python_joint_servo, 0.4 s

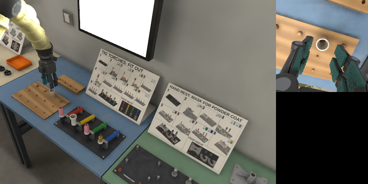R joints 141 2 24 109 -27 -38 40, 678 -27 114, 0 0 -100, 0 -100 0, 47. Torso joints 624. Base. Camera 21 -1010 1026, 66 39 -64, 57 -81 10
arm.servo_j([2.461, 0.028, 0.423, 1.908, -0.468, -0.663, 0.700])
arm.gripper.move(0.047)
torso.move(0.624)
base.move(0.000, 0.000, 0.000)

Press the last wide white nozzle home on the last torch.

arm.servo_j([2.425, 0.019, 0.414, 1.909, -0.491, -0.626, 0.718])
torso.move(0.623)
